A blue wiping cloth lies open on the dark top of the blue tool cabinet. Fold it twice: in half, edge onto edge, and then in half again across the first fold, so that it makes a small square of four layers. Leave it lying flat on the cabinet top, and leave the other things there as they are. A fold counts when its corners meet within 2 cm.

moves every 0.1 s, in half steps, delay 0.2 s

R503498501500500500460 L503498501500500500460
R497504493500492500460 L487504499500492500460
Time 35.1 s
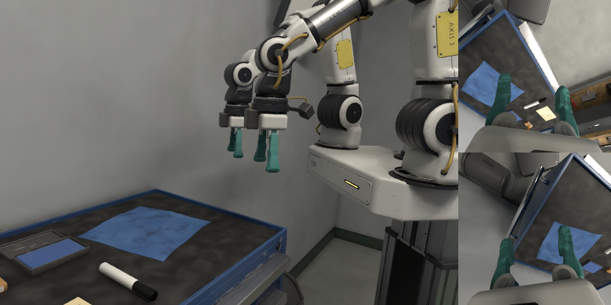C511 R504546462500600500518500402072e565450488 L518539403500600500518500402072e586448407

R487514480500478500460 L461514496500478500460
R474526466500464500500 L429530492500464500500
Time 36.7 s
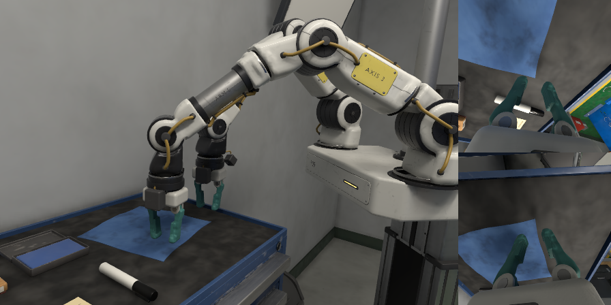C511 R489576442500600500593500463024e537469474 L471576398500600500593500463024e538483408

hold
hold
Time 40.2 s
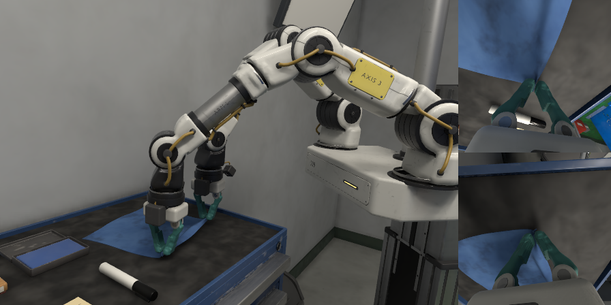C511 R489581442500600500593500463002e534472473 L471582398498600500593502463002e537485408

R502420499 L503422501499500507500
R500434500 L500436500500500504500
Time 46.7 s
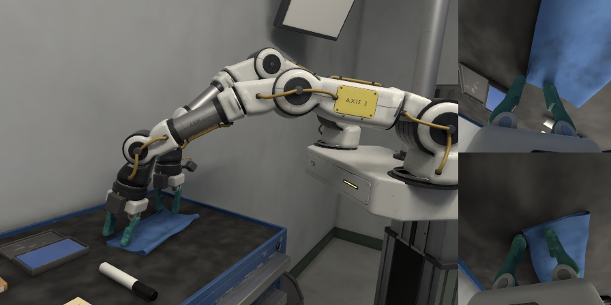C511 R462584453500600500593500463030e522487478 L444583409474597500590524463030e531504412

R504498498 L506498499
hold
hold
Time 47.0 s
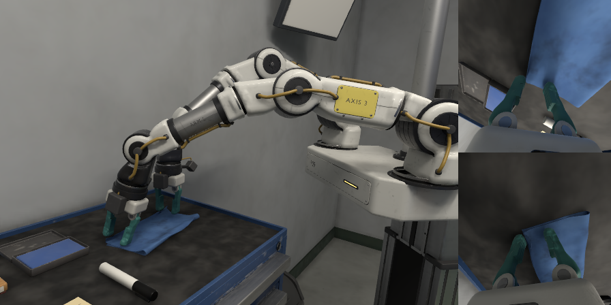C511 R462584453500600500593500463030e522487478 L444583409474597500590524463030e531504412

hold
R509470505500506500500 L502492499498516501497
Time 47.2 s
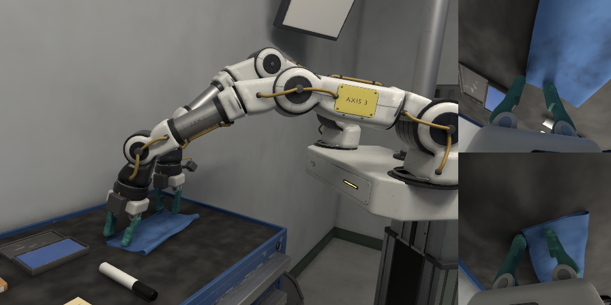C511 R462584453500600500593500463030e522487478 L444584409474597500590524463030e531503412

R516442511500512500500 L502486499496532500500
R535420524500518500500 L506480499494546501500
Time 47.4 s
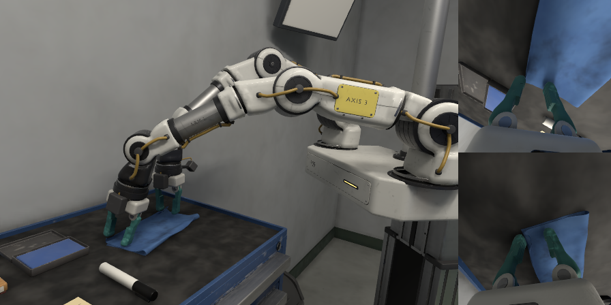C511 R462584453500600500593500463030e522487478 L444583409474597500589524462030e531503412

R557414538500522500500 L509478500492556501500
R574420552500524500500 L509476500490560502500
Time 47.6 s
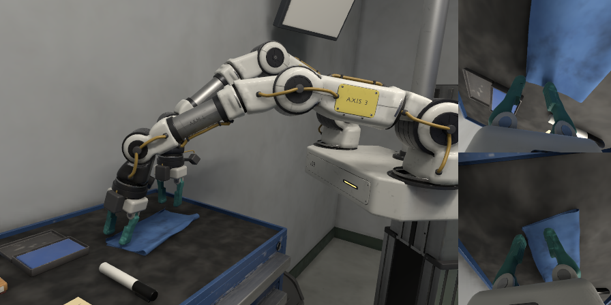C511 R464577455500600500591500458030e524483479 L444582409474597502584523451028e531503411

R584432561500524500500 L510476498490562502500
R588446566501524497500 L511480495490562502500
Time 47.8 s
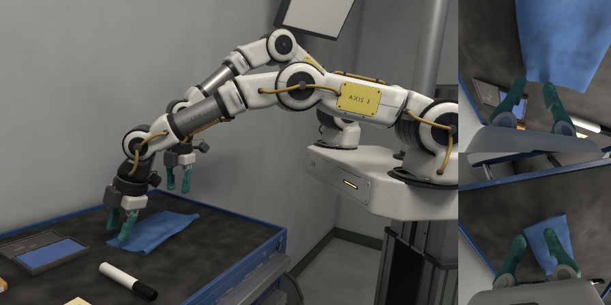C511 R470569459499600500587500451030e530474481 L444580409474597504572522434027e531501409

R594454568501526497500 L512480492489562500500
R596462569501526497500 L514482492491562500500
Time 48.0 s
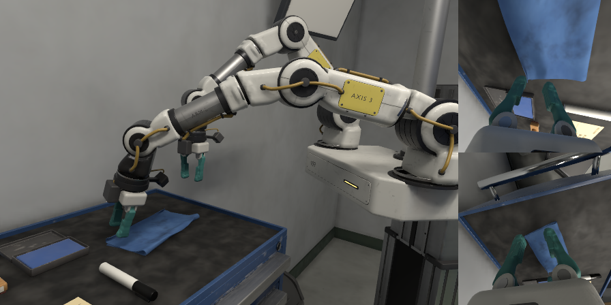C511 R478563465499600499583501444030e537465484 L445578409475597506556520420027e532499408

R597466570501526497500 L518486492492562501500
R600470571501526497500 L520488491492562501500
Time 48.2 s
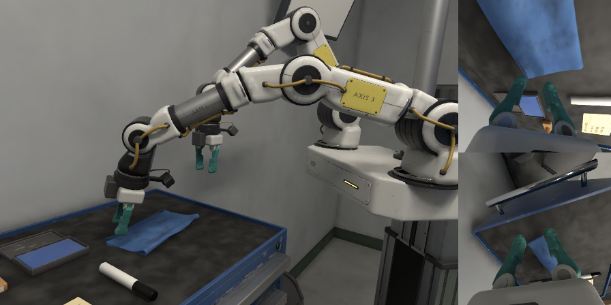C511 R487559471499600500578501437030e545458488 L446576408476597508537517409027e532497406

R599474570501524497500 L520492491490562502500
R600478571501524497500 L521496488490564502500
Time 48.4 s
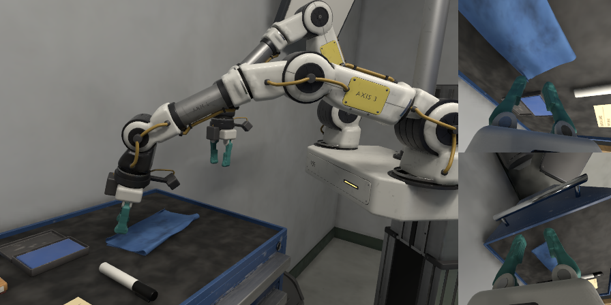C511 R497555478499600500572500431030e554453491 L447575407477597510517514402027e533496404

R596482569501524497500 L520500487490562502500
R582486555499520498500 L516502491494550501500
